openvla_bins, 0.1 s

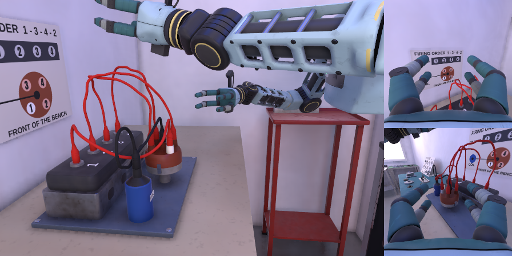R 54 -82 834, -69 22 -69, -73 -17 67, 69, tips 18 -43 131, 19 43 131, -19 43 131, -19 -43 131. L -133 -215 495, -79 -38 48, 58 -24 78, 69, tips 19 43 131, 19 -42 131, -19 -42 131, -19 42 131. Base. Camera 366, -2 -96 -28

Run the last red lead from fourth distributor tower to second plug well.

done
